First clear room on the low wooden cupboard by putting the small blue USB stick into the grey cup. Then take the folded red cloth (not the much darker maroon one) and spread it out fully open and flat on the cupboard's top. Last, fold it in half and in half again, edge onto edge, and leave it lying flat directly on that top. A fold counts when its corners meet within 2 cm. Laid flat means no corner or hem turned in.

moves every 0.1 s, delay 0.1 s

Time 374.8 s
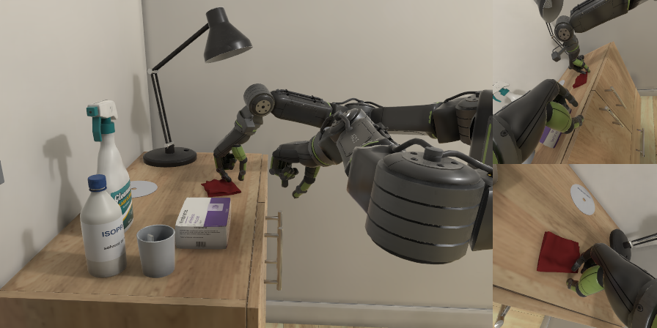C518 R494596512521597511403519517008t515530624i516563625m507543575r490540566l479539560e578562526 L524579449480594528555534424010t515471624i515436626m507456574r490460566l478461560e543541340

hold
hold
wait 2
R501500499
R501501499
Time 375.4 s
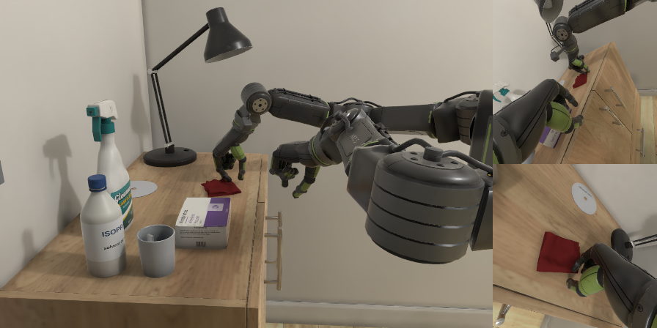C518 R493596512523597510404521517008t515530624i515563625m507543575r490540566l479539560e577561526 L524579449480594528555534424010t515471624i515436626m507456574r490460566l478461560e543541340

hold
R501500500i500501500
hold
hold
Ri500501501
hold
hold
Ri499502501
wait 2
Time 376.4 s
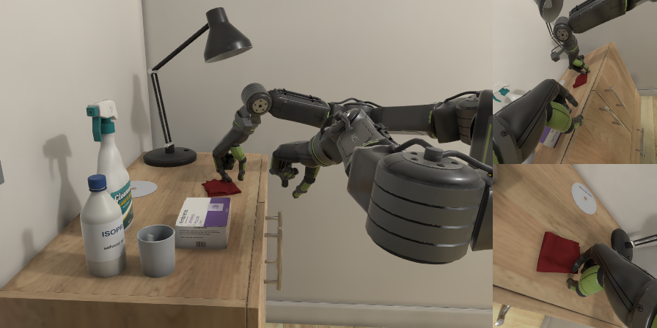C518 R493596512522597510404520517007t515530624i515562626m507543575r490540566l479539560e577562526 L524579449480594528555534424010t515471624i515436626m507456574r490460566l478461560e543541340

R501499499
R500497499
R497496500500500498500
R495496500500500498500
R492497500500500498500i500500499e491493493
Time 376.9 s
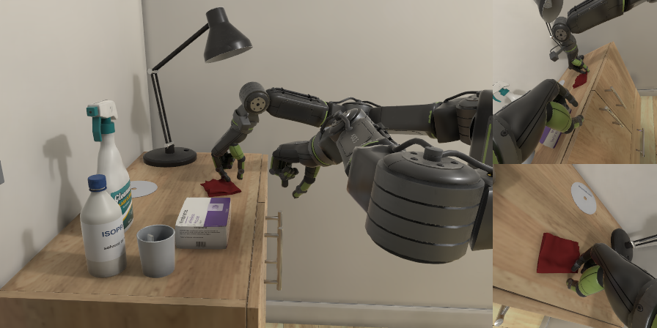C518 R493596513524597510404522517008t515530624i515563626m507543575r490540566l479539560e576561525 L524579449480594528555534424010t515471624i515436626m507456574r490460566l478461560e543541340

R490497499500500498500
R490497498
R490499497
R489499497
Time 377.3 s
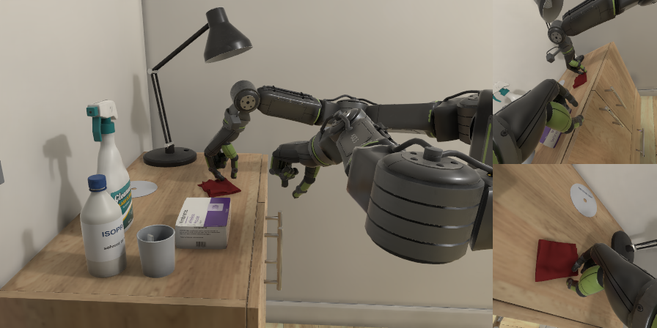C518 R488595512527596510405525517008t515530624i515563625m507543575r490540566l479539560e572559521 L524579449480594528555534424010t515471624i515436626m507456574r490460566l478461560e543541340

R489498497
R490498496501500501500
R491499497501500502500
R492500497501500503500
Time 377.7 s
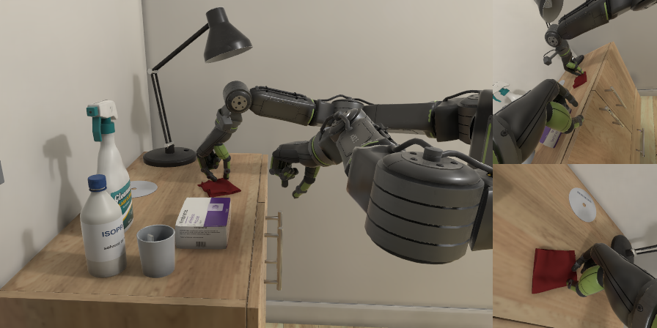C518 R483596511526596510404524517008t515530624i515563625m507543575r490540566l479539560e568558517 L524579449480594528555534424010t515471624i515436626m507456574r490460566l478461560e543541340

R493500498500500503500
R495500498
R497500498
R499500499
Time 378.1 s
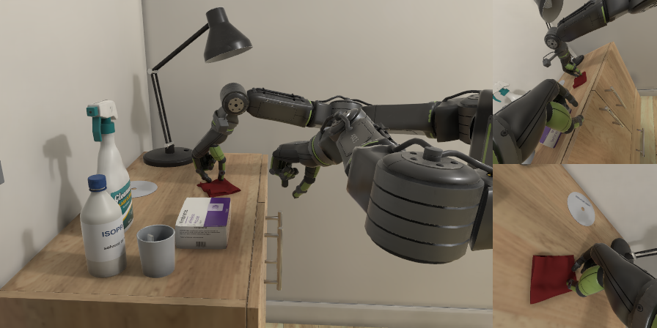C518 R480596511523597510404521517008t515530624i515563625m507543575r490540566l479539560e566558515 L524579449480594528555534424010t515471624i515436626m507456574r490460566l478461560e543541340

hold
R501500499
R501499499
R501495499501500501500
R501490499501500503500
R502484500502501507500
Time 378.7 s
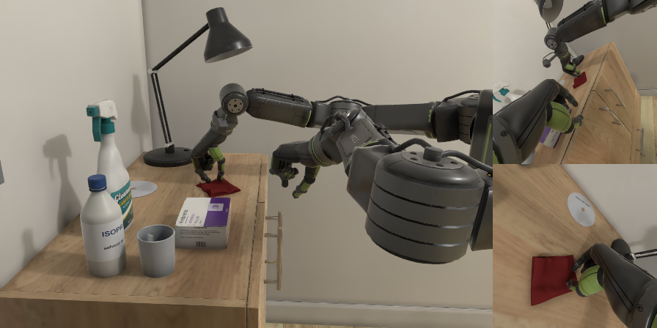C518 R480596511523597510404521517008t515530624i515563625m507543575r490540566l479539560e566558515 L524579449480594528555534424010t515471624i515436626m507456574r490460566l478461560e543541340

R502481499502502511500
R503484499503503514500
R503488500503503515500
R502491501503503514500
